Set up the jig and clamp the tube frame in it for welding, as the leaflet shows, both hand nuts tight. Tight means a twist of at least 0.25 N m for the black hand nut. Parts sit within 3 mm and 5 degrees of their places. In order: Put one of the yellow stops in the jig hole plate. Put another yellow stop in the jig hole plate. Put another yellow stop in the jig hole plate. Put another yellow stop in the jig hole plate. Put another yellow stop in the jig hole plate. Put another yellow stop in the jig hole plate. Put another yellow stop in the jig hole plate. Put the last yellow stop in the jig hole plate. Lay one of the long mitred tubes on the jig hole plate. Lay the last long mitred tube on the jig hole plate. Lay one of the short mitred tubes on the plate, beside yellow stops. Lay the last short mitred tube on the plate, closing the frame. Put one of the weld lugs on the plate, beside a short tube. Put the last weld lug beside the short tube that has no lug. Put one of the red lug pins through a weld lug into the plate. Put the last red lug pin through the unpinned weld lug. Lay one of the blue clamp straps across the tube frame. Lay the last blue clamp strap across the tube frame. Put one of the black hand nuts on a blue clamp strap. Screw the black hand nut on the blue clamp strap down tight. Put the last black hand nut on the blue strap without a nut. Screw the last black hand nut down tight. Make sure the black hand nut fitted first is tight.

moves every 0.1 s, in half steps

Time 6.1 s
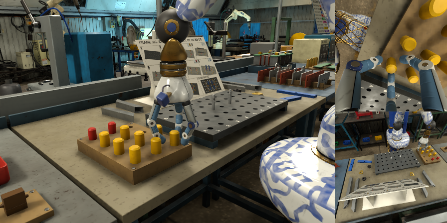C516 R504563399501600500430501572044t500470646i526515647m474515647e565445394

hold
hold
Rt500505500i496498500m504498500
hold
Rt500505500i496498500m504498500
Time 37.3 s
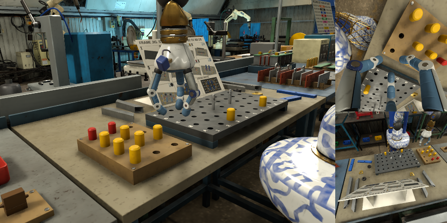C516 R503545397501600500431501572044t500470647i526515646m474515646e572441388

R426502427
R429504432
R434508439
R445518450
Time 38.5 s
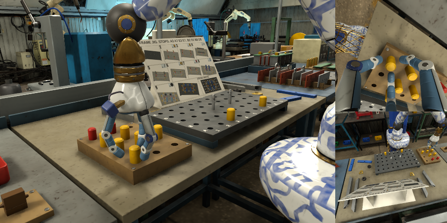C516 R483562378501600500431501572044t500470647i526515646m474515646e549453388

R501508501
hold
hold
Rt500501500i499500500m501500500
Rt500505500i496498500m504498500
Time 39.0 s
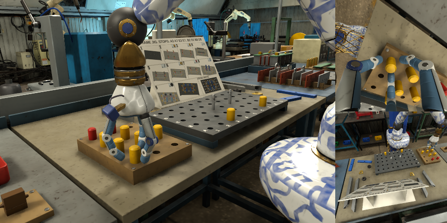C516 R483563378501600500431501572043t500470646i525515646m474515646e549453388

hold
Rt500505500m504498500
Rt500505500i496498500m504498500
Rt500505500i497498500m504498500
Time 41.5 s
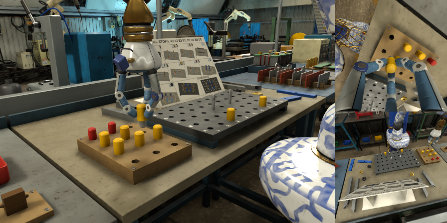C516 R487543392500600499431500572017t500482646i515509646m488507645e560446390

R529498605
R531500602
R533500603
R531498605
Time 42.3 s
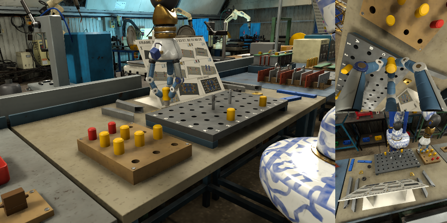C516 R500543435501600499431501572017t500482646i515509646m488507645e566446402

R528502602i477484484m522487485
R528502599
R527500595
R525500588
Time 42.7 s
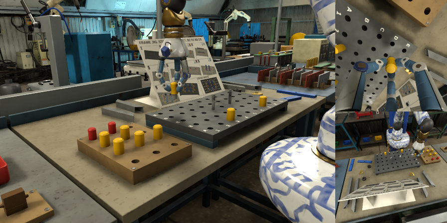C516 R506544456501600499431501572017t500482646i515509646m488507645e567449410

R523500584
R522504574
R520508567
R515518549
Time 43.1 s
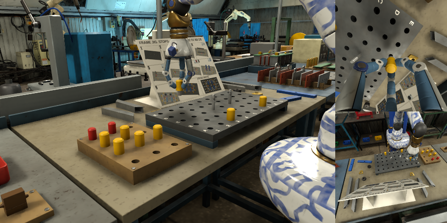C516 R511545471501600499431501572017t500482646i515509646m489507645e566454418

R511532529
R505538513
R502534504
R500526500i477483483m521486485
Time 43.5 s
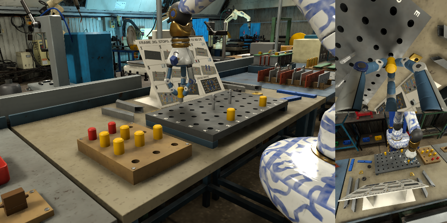C516 R511553473501600500431501572017t500482646i515509646m489507645e565456422

R501520499
R500510500
hold
hold
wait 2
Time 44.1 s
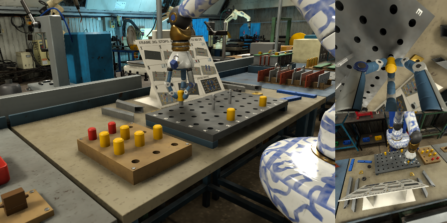C516 R511555473501600500431501572017t500482646i515509646m488507645e565457422

R500500500
R500502500
R501504501
R501508501
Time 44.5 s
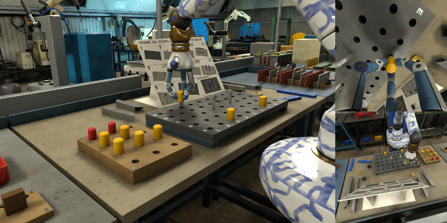C516 R511556474501600500431501572017t500482646i515509646m488507645e564457422

R501508501
R500508500
R501508499
R501508499i477483483m520487486
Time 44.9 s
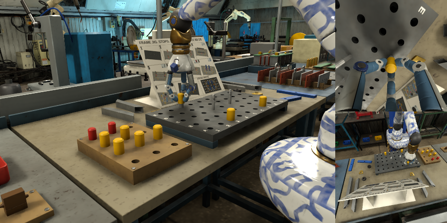C516 R512557473500600500431500572017t500482646i515509646m489507645e564458423

R501508501
R500508500
R500506500
R501506499
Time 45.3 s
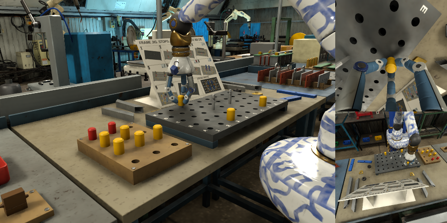C516 R512559474501600500431501572017t500482646i515509646m488507645e564458423

R501506499
R500506500
R500508500
R500508500
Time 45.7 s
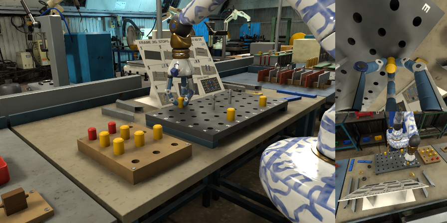C516 R512561473501600500431501572017t500482646i515509646m488507645e563459424

R501506499
R501506499
R500508500
R500498500
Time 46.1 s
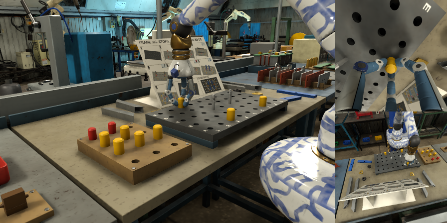C516 R512561473500600500431500572017t500482646i515509645m488507645e563459424

hold
hold
hold
hold
Rt499520489i477482483m519486487
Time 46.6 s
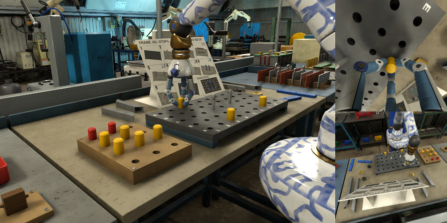C516 R512561473501600500431501572017t500482646i515509645m488507645e563459424

Rt499519490i478484484m518487488
R501500499t500510496i489491494m509494495
Rt500500499i500500501m501500500
Rt500499500i501500500m500501500
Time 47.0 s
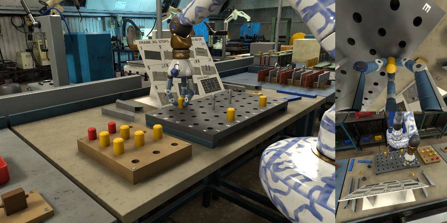C516 R512561473500600500431500572020t500480646i516510646m487508646e564459424

R500502500t500498500i501500500m499500500
Rt500498500i501500499m499500499
Rt500497500i502501499m498501499
Rt500491500i509504500m488506500
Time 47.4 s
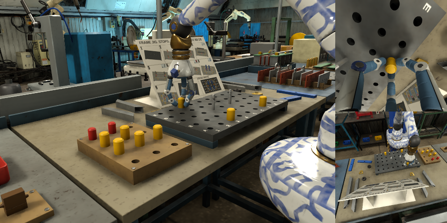C516 R512561473501600500431501572025t500477646i518511646m485509645e563459424

Ri510505501m487507501
Ri507503501m490505501
Rm496502501
hold
hold
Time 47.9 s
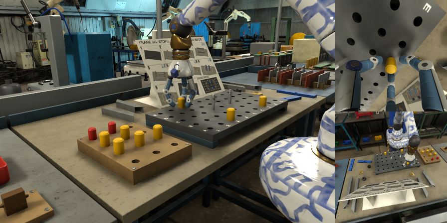C516 R512561473501600500431501572044t500470646i526515647m474515647e563459424

R500492500
R500482500t500500501
R500466500
R500454500
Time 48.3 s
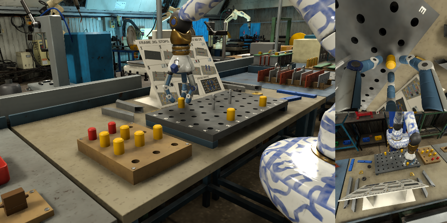C516 R512557473500600500431500572044t500470647i526515647m474515647e564458423

R498444490
R492440476
R484450453
R477474425
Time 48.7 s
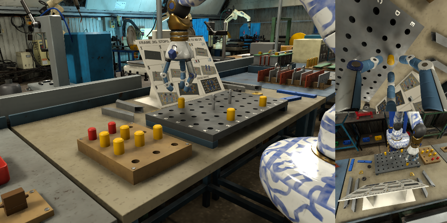C516 R509546467500600500431500572044t500470647i526515647m474515647e566453418

R472490406
R472498401
R473500402
R473502402
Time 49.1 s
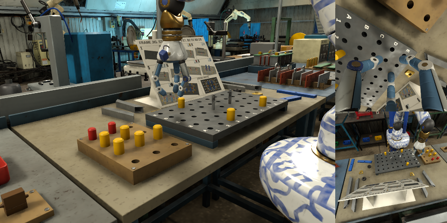C516 R503546446500600500431500572044t500470647i526515647m474515647e566449408

R473502402
R474500401
R473500402
R475502403
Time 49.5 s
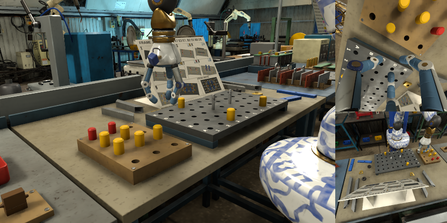C516 R498546426500600500431500572044t500470647i526515647m474515647e566446400

R476506413
R480510419
R482524437
R488542459
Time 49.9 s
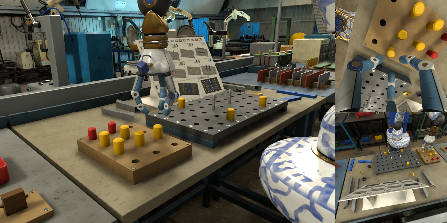C516 R494550411501600500431500572044t500470647i526515647m474515647e563446396

R495552482
R498550493
R500542500
R500536503
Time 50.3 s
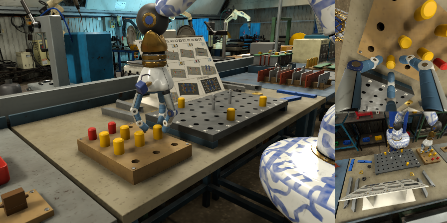C516 R493560409501600500431501572044t500470647i526515647m474515647e559449397

R501528501
R500520500
R500512500
hold
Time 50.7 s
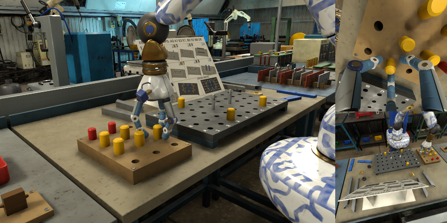C516 R493564409501600500431501572044t500470647i526515647m474515647e557450398

hold
Rt500502500m501500500
Rt500506500i496498500m505498500
hold
Rt500506500i496498500m505497500
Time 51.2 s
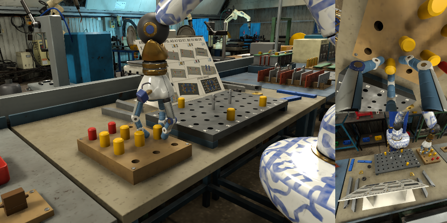C516 R493564409501600500431501572037t500475647i523513647m477514647e557450398

Rt500506500i496497500m505497500
Rt500506500i496497500m505497500
Rt500506500i496497500m505497500
Rt500500499i495498500m505497500
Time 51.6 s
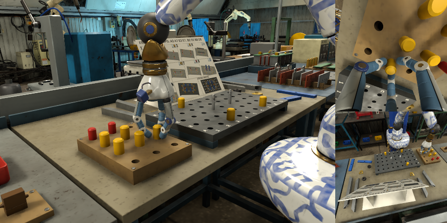C516 R493563409501600500431501572025t500481647i519510647m483510647e557450398

Ri495498500m505497500
Ri495498500m500499499
Rt500501500i499500500m502499499
Rt500510496i490494494m512493493
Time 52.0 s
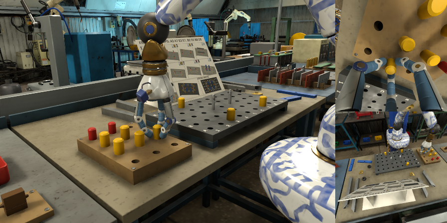C516 R493563409500600500431500572022t500480647i515509647m484509647e557450398

Rt500516493i482490488m520488488
Rt500515493i481489488m520488488
Ri483490490
Rt500515493
hold
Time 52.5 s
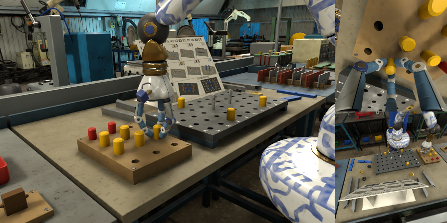C516 R493564409501600500431501572018t500481646i514508646m486508646e557450398

hold
R500490500
R500480500
R500470500
R500460500
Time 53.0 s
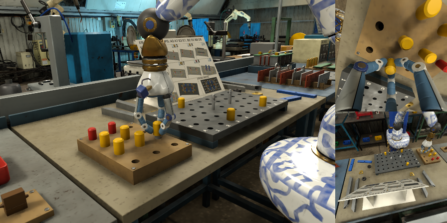C516 R493560409500600500431500572018t500481646i514508646m486508646e558449397

R500448500t500517491i481489488m521487487
R501440501t500519490i479487486m523486485
R506436511t500521489i476486484m525484483
R514438523
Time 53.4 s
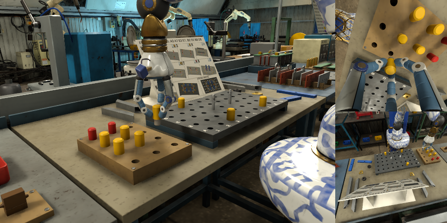C516 R494549410500600500431500572018t500482646i514508646m487508646e563446395

R529456551
R541480576
R548498590
R548502590
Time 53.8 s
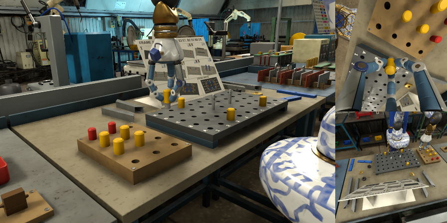C516 R501543424500600500431501572017t500482646i514508646m487508646e569444397

R549500588
R551498590
R549498591
R548500593
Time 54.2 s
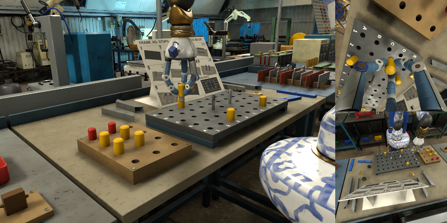C516 R512543442500600499431501572017t500482646i514508646m487508646e572444402

R548500590
R548498587
R548498587
R546500589
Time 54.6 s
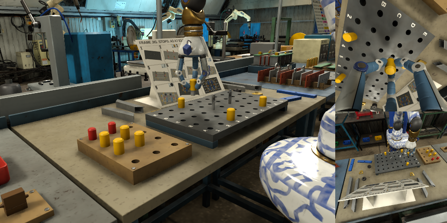C516 R522543461500600499431501572017t500482646i514508646m487508646e574446408

R548502593
R551500593t500522488i477486485m524484483e512518546
R552500591
R549502588
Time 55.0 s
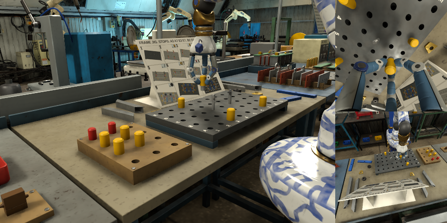C516 R532543480500600499431501572017t500482646i514508646m487508646e575450418

R546502589
R543500586
R543500577
R538500571
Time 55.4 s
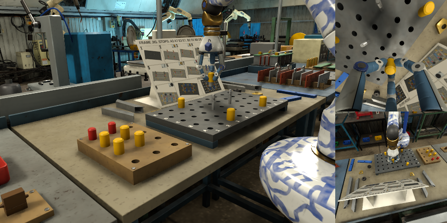C516 R541544498500600499431501572017t500482646i514508646m487508646e577457428

R534506561
R526514548
R517528529
R509538511
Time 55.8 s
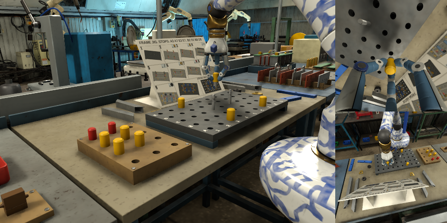C516 R547547508501600499431501572017t500482646i514508646m487508646e577462435

R503538503
R500532500
R499522499i478486485m523483483
R500516500
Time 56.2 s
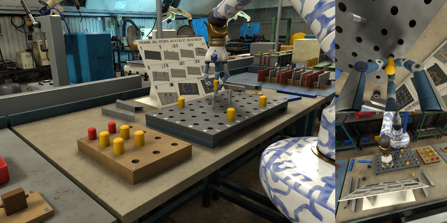C516 R547554508501600500431501572017t500482646i514508646m487508646e577464437

hold
R500502500
hold
hold
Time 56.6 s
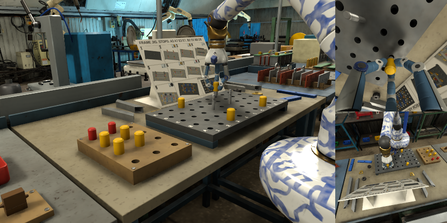C516 R547555508501600500431501572017t500482646i514508646m487508646e577464437

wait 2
R500500500
R497504500
R497506500
R500508500
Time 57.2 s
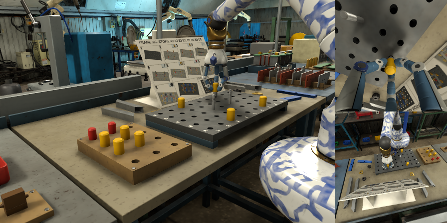C516 R547556508501600500431501572017t500482646i514508646m487508646e577465437

R500508500
R500508500
R500508500
R500508500
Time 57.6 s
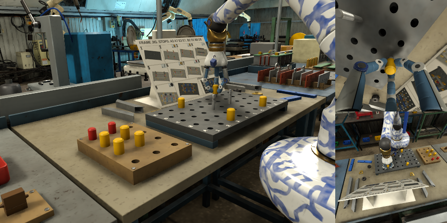C516 R547558508501600500431501572017t500482646i514508646m487508646e576465438

R500508500
R500508500
R500508500
R500508500
